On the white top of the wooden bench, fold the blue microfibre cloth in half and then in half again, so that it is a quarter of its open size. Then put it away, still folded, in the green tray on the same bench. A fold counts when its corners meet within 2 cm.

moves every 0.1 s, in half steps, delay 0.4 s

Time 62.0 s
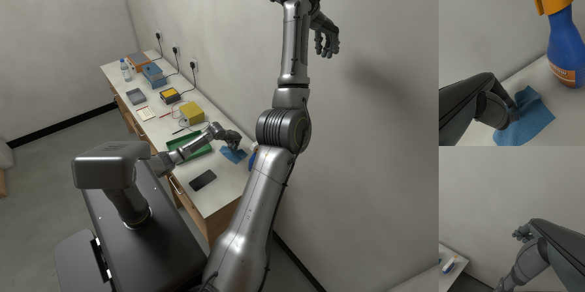C548 R565603430500600500583500556114t518487647i525624648m505625649r485625645l467623622e535608353 L515788498500600501422500437000t517458648i520442649m508446575r488449567l474450560e422746437

hold
hold
hold
hold
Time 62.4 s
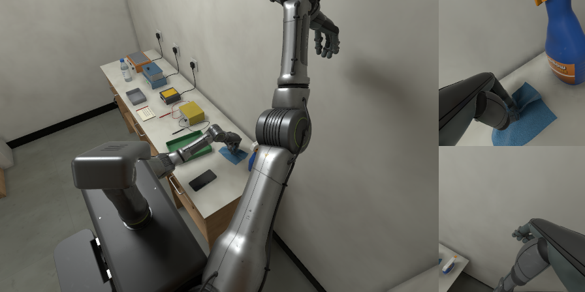C548 R565603430500600500583500556114t518487647i525624648m505625649r485625645l467623622e535608353 L515792498501600500422501437000t517458648i520442649m508446575r488449567l474450560e422747436

hold
Lt504467486i505528485m500500501r500500501l500500501
Lt502488495i501504497m500501506r500503503l501501504
Lt501514500i498476501m500502510r500501506l501503509
Lt500525500i497468501m500499509r500502507l501502505
Lt500528500i497465500m500500504
Lt500520499i499474498m500500503r500500502l500500502
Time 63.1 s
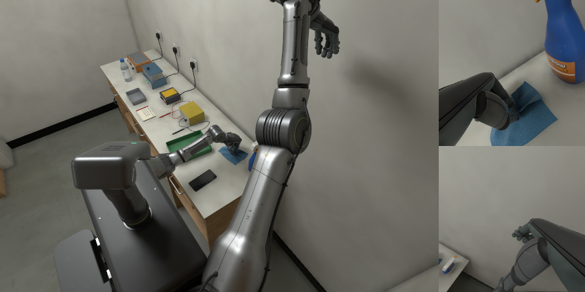C548 R565603430500600500583500556114t518487647i525624648m505625649r485625645l467623622e535608353 L515793498501600501422501437000t517458648i521442649m508447575r488449567l474450561e422747436

Lt500507500i499485498m500501504r500500502l501501503
Lt500499500i500499500r500500502
Lt500496501i500506502r500500502l500500502
Lt500496500i500508501r500500502l500500501
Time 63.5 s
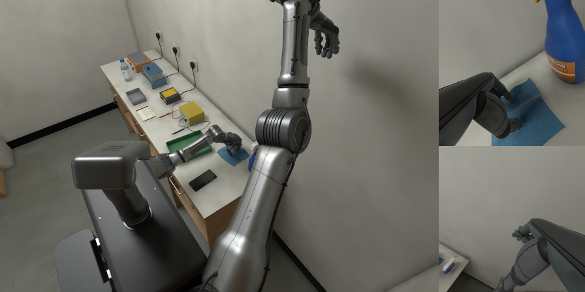C548 R565603430500600500583500556114t518487647i525624648m505625649r485625645l467623622e535608353 L515793498501600501422501437036t518481648i518408649m508447585r488452574l474453567e422747436

Lt501495500i501504500
Lt501485498i501513499m500500497r500500499l501500498
Lt502476496i503521497m500500496r500500496l501500497
Lt501481497i501518498
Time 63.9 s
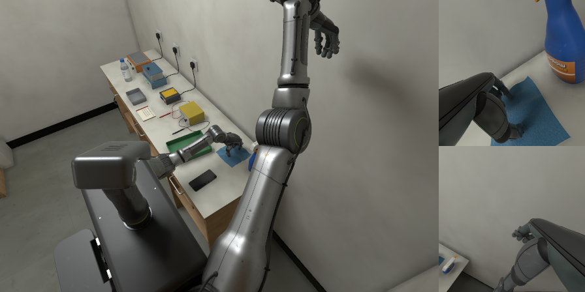C548 R565603430500600500583500556114t518487647i525624648m505625649r485625645l467623622e535608353 L515793498501600501422501437039t517483648i518404649m508448589r488452577l475454570e422747436

L499498496t500491499i500508499m500500496r500500497l501499497
Lt499517503i498486502m499500503r500500502l500500502
Lt499521503i498481502m499501504l500500502
Li499485502m500501504r499499504
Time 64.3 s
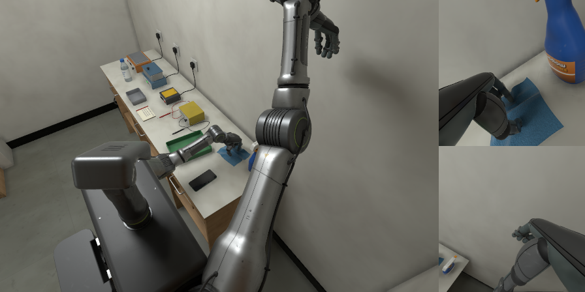C548 R565603430500600500583500556114t518487647i525624648m505625649r485625645l467623622e535608353 L515793498501600501422501437012t519464645i520422647m508448585r488452575l475454569e422747436

Lt500510501i500492501m500500502r500500503l500500502
Lt500506500i500496500
Li500496500r500501501
Lt500505500
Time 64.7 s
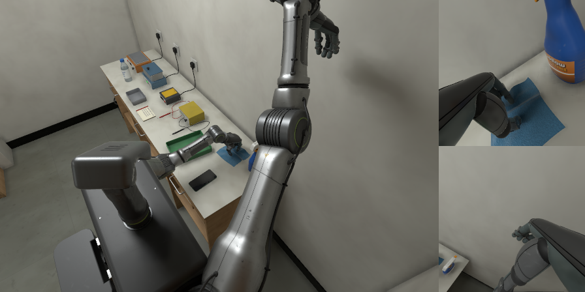C548 R565603430500600500583500556114t518487647i525624648m505625649r485625645l467623622e535608353 L515793498501600501422501437029t518476648i518411649m507449587r489452576l475454569e422747436

hold
L498494498
L498486498
L497480496500504500500
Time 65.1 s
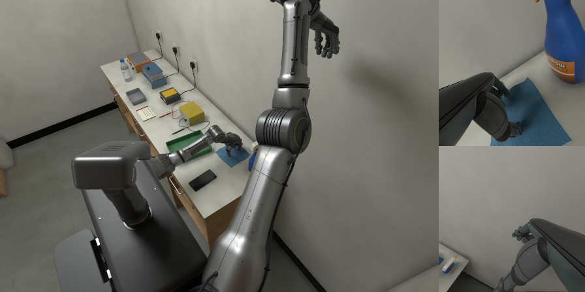C548 R565603430500600500583500556114t518487647i525624648m505625649r485625645l467623622e535608353 L515793498501600501422501437036t518482648i518407649m507448589r488452579l475454571e422747436

L491478493500508500500t500498500i500501500
L489488493500510500500t500497500i500502500
L491502495
L495512495
L498514498t500499500
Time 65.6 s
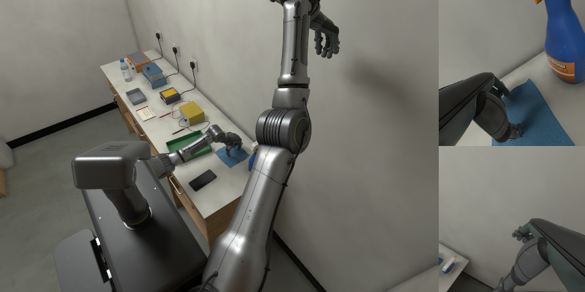C548 R565603430500600500583500556114t518487647i525624648m505625649r485625645l467623622e535608353 L515791497501600501422501438040t518485648i518405649m507448589r488452579l475454571e421747437

L500510498
hold
hold
hold
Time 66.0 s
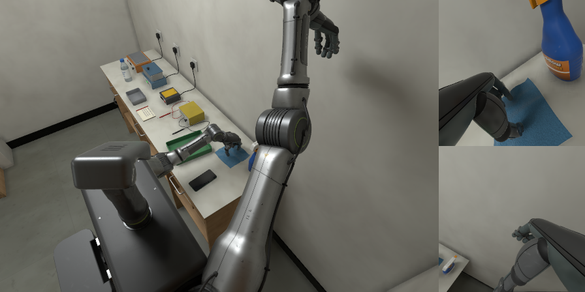C548 R565603430500600500583500556114t518487647i525624648m505625649r485625645l467623622e535608353 L513792497501600500419501441036t518482648i518407649m507448589r488452579l475454571e420747437

hold
Lt500499500i500502500
Lt500495500i500505500
Lt500492500i500509500
Lt500495500i500505500
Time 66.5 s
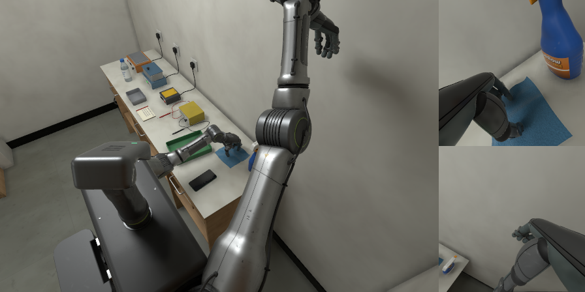C548 R565603430500600500583500556114t518487647i525624648m505625649r485625645l467623622e535608353 L513793497501600500419501441036t518481648i518407649m507448589r488452579l475454571e420747436

Lt500496500i500505500
Lt500497500i500504500
Lt500496500
Lt501500500i500502500
Lt501487497i501514497m500500498r500500498l500500498
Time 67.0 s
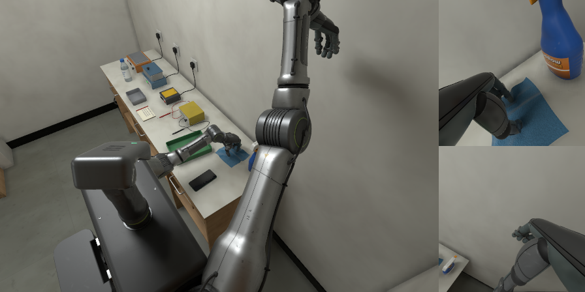C548 R565603430500600500583500556114t518487647i525624648m505625649r485625645l467623622e535608353 L513793497501600501419501441027t518476648i518413649m507448589r488452579l475454571e420747436

Lt502476494i503525493m500500496r500500496l501500497
Lt502475493i503525492
Lt501488497i501510497m500500496r500500496l501499497
L499496496t500500501i500499502m500500496r500500497l501499497
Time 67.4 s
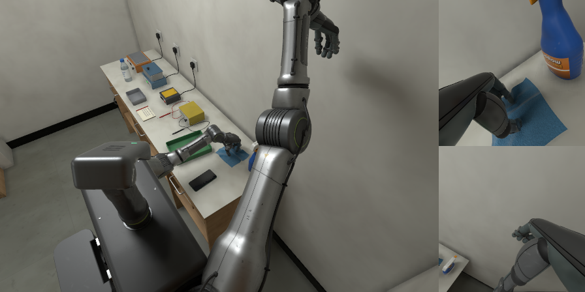C548 R565603430500600500583500556114t518487647i525624648m505625649r485625645l467623622e535608353 L513793497501600501419501441023t518473648i518416649m507448589r488452579l475454571e420747436

Lt499504502i499496503m500500496r500500497l501499497
Lt500505502i499495502m500500496r500499497l500499497
Li499496502m500500496r500499497l500500497
Lt500503502i499497502m500499497l500499498
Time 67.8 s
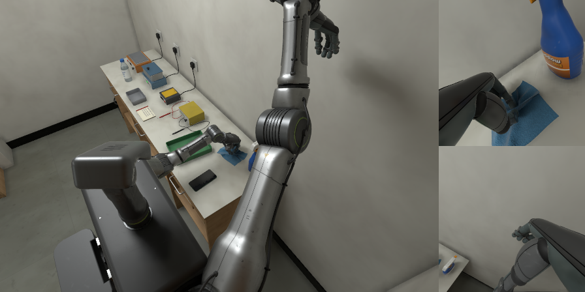C548 R565603430500600500583500556114t518487647i525624648m505625649r485625645l467623622e535608353 L513793497501600500419501441000t519454644i520436645m507448583r488452573l475453566e420747436

Lt499509502i498489502m500500505r500501505l500501504
Lt499512502i498485502
Lt499513501i498484501
Lt500510501i500488501m500500503r500500503l500500502
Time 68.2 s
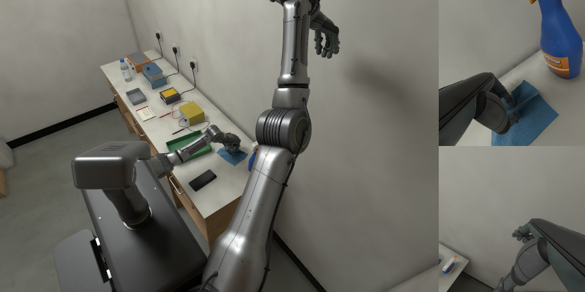C548 R565603430500600500583500556114t518487647i525624648m505625649r485625645l467623622e535608353 L513793497501600500419501441002t519459646i519431648m508448578r488451570l475452563e420747436

Lt500507500i500492500m500500503l500500502
Lr500500502
Lt500503500i499499499m500500503r500500502l500500502
hold
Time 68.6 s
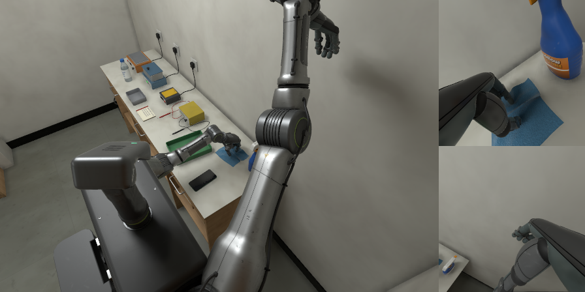C548 R565603430500600500583500556114t518487647i525624648m505625649r485625645l467623622e535608353 L513793497501600501419501441022t518472648i518415649m508448584r489453576l474453568e420747436

Lt500500501i500502500
Li500504501l501500501
L498500498t500499501i500505501
Li500504500
Lt501498500
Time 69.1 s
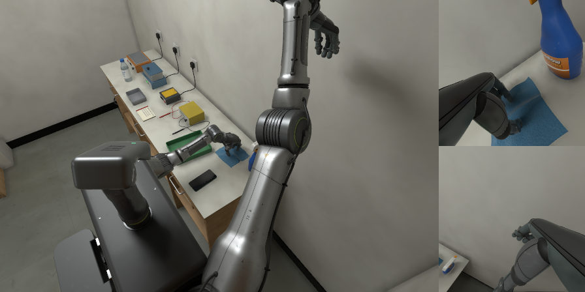C548 R565603430500600500583500556114t518487647i525624648m505625649r485625645l467623622e535608353 L513793497501600500419501441027t518475648i517412649m508448588r489453579l474453570e420747436

hold
Li500501500
Lt500497499
hold
hold
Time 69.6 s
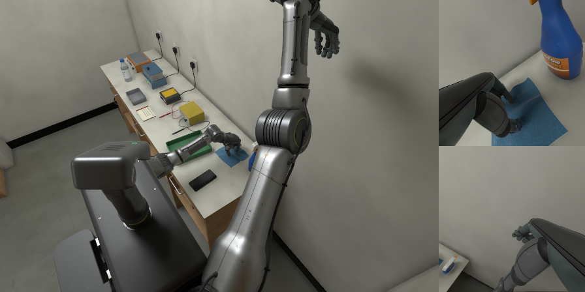C548 R565603430500600500583500556114t518487647i525624648m505625649r485625645l467623622e535608353 L513793497500600500419500441023t518473649i518417649m508448588r489453579l475453571e420747436

hold
Lt500499500
hold
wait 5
Lt500500501
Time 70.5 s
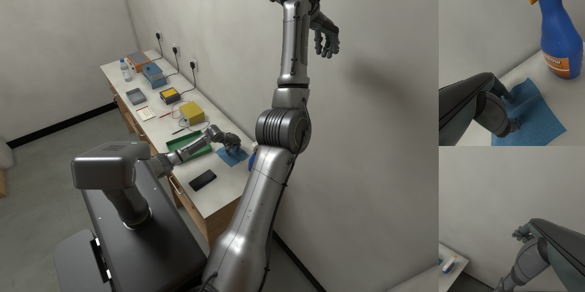C548 R565603430500600500583500556114t518487647i525624648m505625649r485625645l467623622e535608353 L513793497501600500419501441020t518470648i518417649m508448588r489453579l475453571e420747436

hold
hold
Lt500501500
hold
hold
hold
hold
Lt500502500
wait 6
Lt500502500
hold
hold
hold
Lt500501500
hold
Li500500499
hold
hold
hold
Lt500500501i500500501
hold
hold
hold
Lt500501500
hold
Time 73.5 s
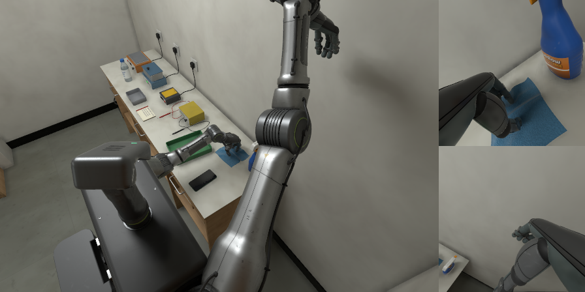C548 R565603430500600500583500556114t518487647i525624648m505625649r485625645l467623622e535608353 L513793497500600500419501441021t518471648i518417649m508448588r489453579l475453571e420747436

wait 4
Lt501500499
hold
hold
hold
Lt499500501
L499494496
L498490498
L496488501
L493486507
hold
hold
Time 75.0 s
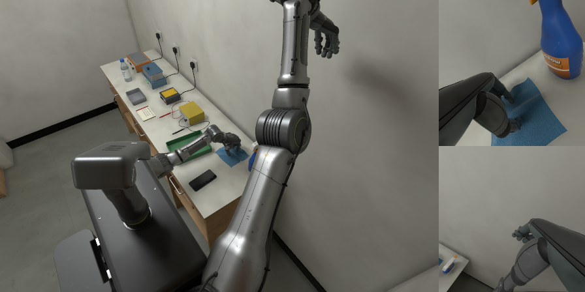C548 R565603430500600500583500556114t518487647i525624648m505625649r485625645l467623622e535608353 L513793497501600500419501441020t518471648i518417649m508448588r489453579l475453571e419747436

L498500500
L500504498
L500508498
L500508496
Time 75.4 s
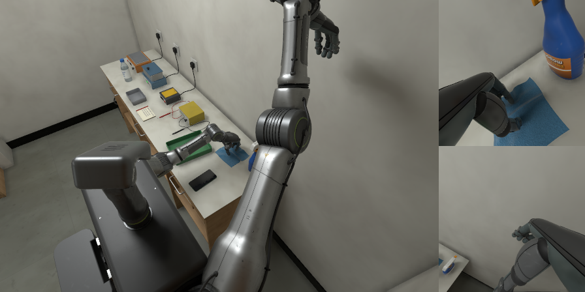C548 R565603430500600500583500556114t518487647i525624648m505625649r485625645l467623622e535608353 L512791498501600500419501441021t518471648i518417649m508448588r489453579l475453571e419746438

hold
L499502496
hold
hold
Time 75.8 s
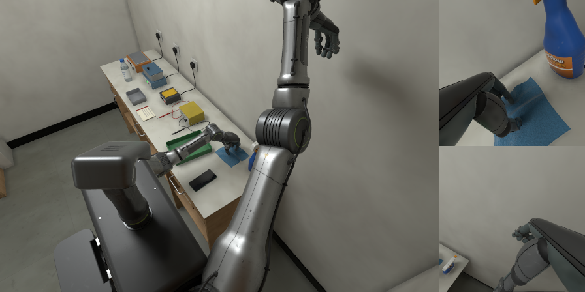C548 R565603430500600500583500556114t518487647i525624648m505625649r485625645l467623622e535608353 L512792498501600500419501441021t518471648i518417649m508448588r489453579l475453571e419746437

L498494498t501500500
L498486500
L493476507
L486470516
L479474526
L474484533
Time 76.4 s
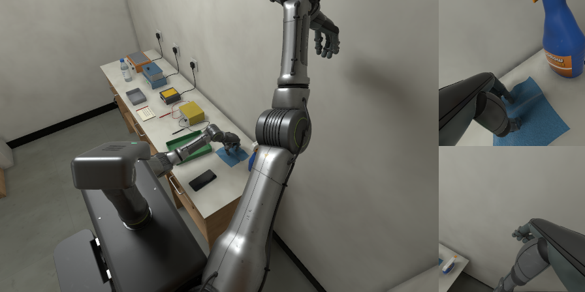C548 R565603430500600500583500556114t518487647i525624648m505625649r485625645l467623622e535608353 L512793498500600500419501441020t518471648i518417649m508448588r489453579l475453571e419746437

L476498533
L481508526
L488516515
L495516505
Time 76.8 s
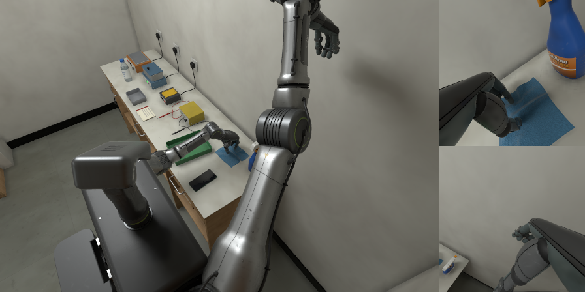C548 R565603430500600500583500556114t518487647i525624648m505625649r485625645l467623622e535608353 L511789500501600500419501441020t518471648i518417649m508448588r489453579l475453571e417745440

L498516500
L498512498
hold
L498502498
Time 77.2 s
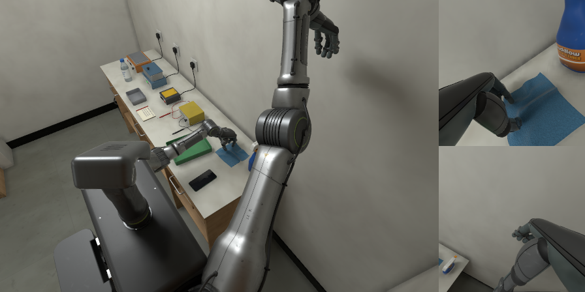C548 R565603430500600500583500556114t518487647i525624648m505625649r485625645l467623622e535608353 L507791505501600500419501441020t518471648i518417649m508448588r489453579l475453571e415743442

hold
hold
hold
hold
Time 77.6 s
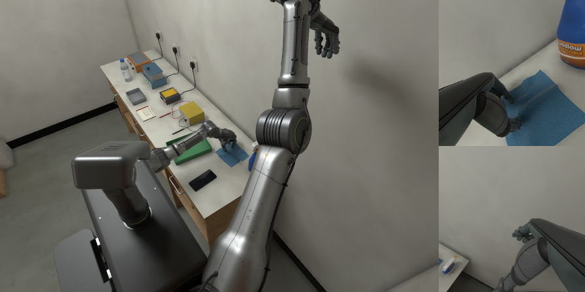C548 R565603430500600500583500556114t518487647i525624648m505625649r485625645l467623622e535608353 L507793506501600500419501441020t518471648i518417649m508448588r489453579l475453571e416743442

Lt499501500
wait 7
Li499500499
hold
hold
Lt499501499
Li500500501
hold
hold
Lt500500501
hold
Li500499500
hold
Lt501499500
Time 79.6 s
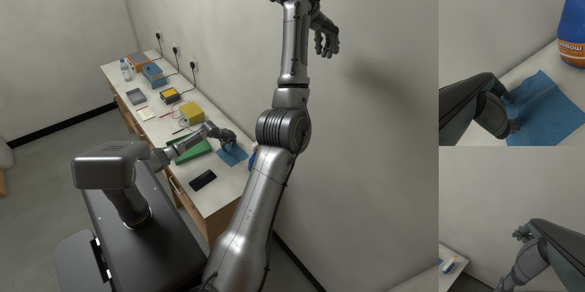C548 R565603430500600500583500556114t518487647i525624648m505625649r485625645l467623622e535608353 L507793506501600501419501441021t517472647i518418649m508448588r489453579l475453571e416743442

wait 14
Lt501499500
hold
hold
hold
hold
hold
hold
Li500500499
Lt501500500
hold
hold
Li500500501
hold
hold
hold
hold
hold
hold
Lt501503500i500497500
Lt501504500i500496500
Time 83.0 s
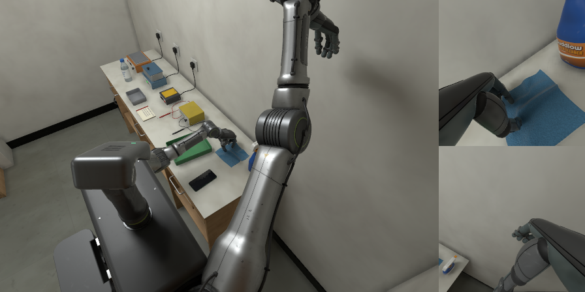C548 R565603430500600500583500556114t518487647i525624648m505625649r485625645l467623622e535608353 L507793506501600500419501441020t518471648i518417649m508448588r489453579l475453571e416743442

Li499496500
Lt500504501i499497500
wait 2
Li500501500
Lt499497500i500503500
Lt499494500i500505500
Lt499494500i500505500
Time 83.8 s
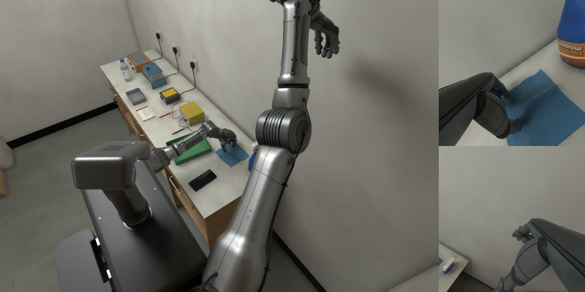C548 R565603430500600500583500556114t518487647i525624648m505625649r485625645l467623622e535608353 L507793506501600500419501441026t519475648i518413649m508448588r489453579l475453571e416743442

Lt500494500i500505500
Lt500494500i500505500
Lt500494499i500505500
Lt500494499i500506500
Lt500494500i500506500
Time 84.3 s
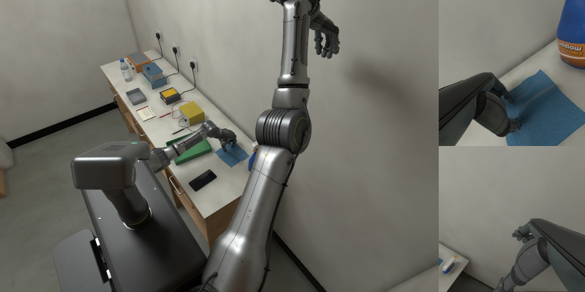C548 R565603430500600500583500556114t518487647i525624648m505625649r485625645l467623622e535608353 L507793505500600500419500441019t518470649i518418649m508448588r489453579l475453571e416743442

Lt500496500i500506500
Lt500496500i501506500
Lt500495500i501506500
Lt500495500i501506500
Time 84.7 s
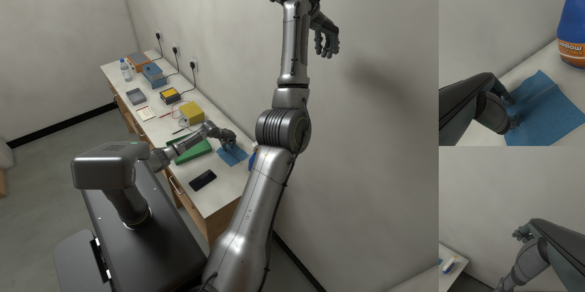C548 R565603430500600500583500556114t518487647i525624648m505625649r485625645l467623622e535608353 L507793506501600500419501441010t518464648i518423650m508448588r489453579l475453571e416743442

Lt500495500i501506500
Lt500495500i501507500
Lt500495500i501507500
Lt500495500i501508499
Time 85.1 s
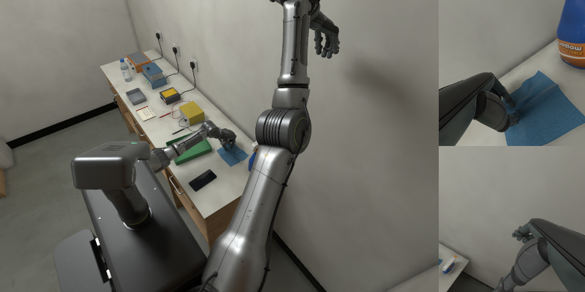C548 R565603430500600500583500556114t518487647i525624648m505625649r485625645l467623622e535608353 L507793506501600501419501441002t518459648i519430650m508448588r489453579l475453571e416743442

Lt500494499i501507498
Lt500495499
Lt501486495i502514495m500500499r500499499l500500499
Lt503472489i505527488m500500496r500500497l500500497
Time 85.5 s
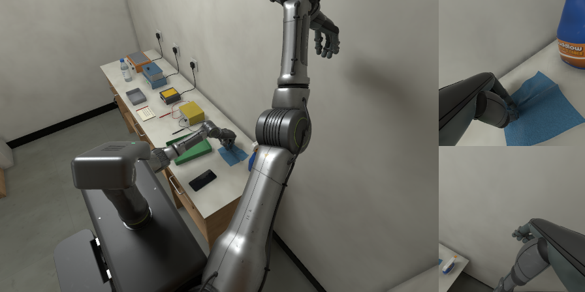C548 R565603430500600500583500556114t518487647i525624648m505625649r485625645l467623622e535608353 L507793506501600501419501441000t518454649i520436650m508448588r489453579l475453571e416743442

Lt505460481i508538480r500500496
Lm500500496l501500497
Lm500500496r500500496l501499497
Lm500500496l501499497
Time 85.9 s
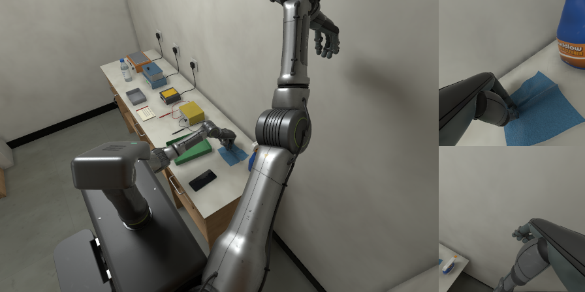C548 R565603430500600500583500556114t518487647i525624648m505625649r485625645l467623622e535608353 L507793506501600500419501441000t518454649i520438650m508448587r489452578l475453570e416743442

Lm500500496r500500497l500500497
Lm500500496r499499497l500500497
Lm500500496r499499497
Lm500500497r500499497l500499497
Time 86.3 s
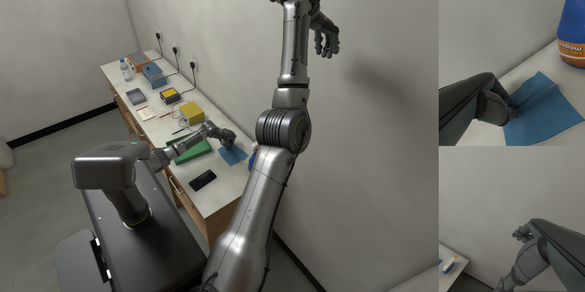C548 R565603430500600500583500556114t518487647i525624648m505625649r485625645l467623622e535608353 L507793506501600500419501441000t517453649i520438650m508448581r489452573l475452566e416743442

Lm500499498
L498498498t504470486i506529485m500500501r500499500l501500500
L498494498t502491495i501504497m500500506r500500505l501501504
L498490498t501510499i499488499m500502509r499498507l501502509
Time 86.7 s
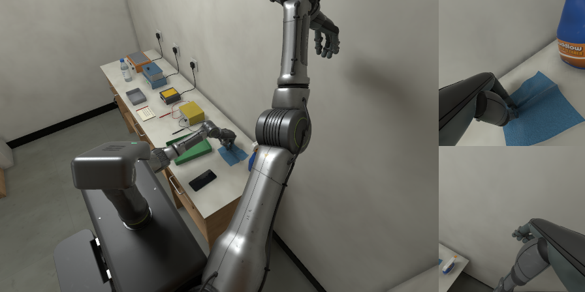C548 R565603430500600500583500556114t518487647i525624648m505625649r485625645l467623622e535608353 L507793506501600500419501441000t517453649i520438650m508448577r488452569l475452563e416743442

L500488496t500515500i498484499m500501507r500501508
L500488496t500518501i498483500m500500503
Lt500509501i499491501m500500503r500501503l500500502
L505492489t500502500i500499500
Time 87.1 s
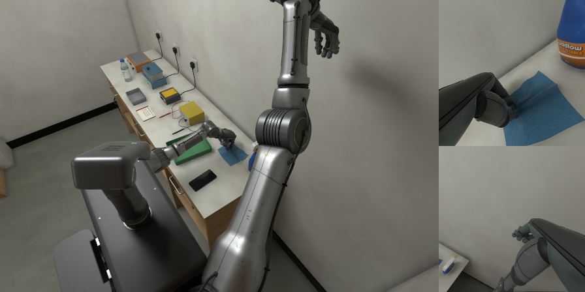C548 R565603430500600500583500556114t518487647i525624648m505625649r485625645l467623622e535608353 L507793506501600500419501441000t518453647i519435649m508449582r489451573l475453566e416743442

L513492479t500498500i500502500m500500503
L520492468m500499502
L525494461t500499500
L525496459
